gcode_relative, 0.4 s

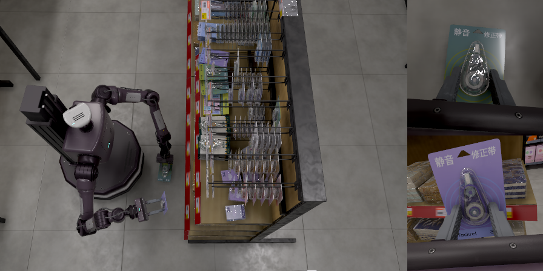R 481 -370 696, 92 35 -18, 33 -94 -11, 40. L 406 -4 50, -1 -54 -84, -100 1 0, 40. Base. Camera 689 -689 2490, -1 37 -93, 100 8 2

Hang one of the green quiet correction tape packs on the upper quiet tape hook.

T1 G91 G1 X0.0 Y0.0 Z0.0 A0.0 B0.0 C0.0 S33.3
T2 G91 G1 X0.4 Y14.9 Z59.4 A0.0 B0.0 C0.0 S33.1
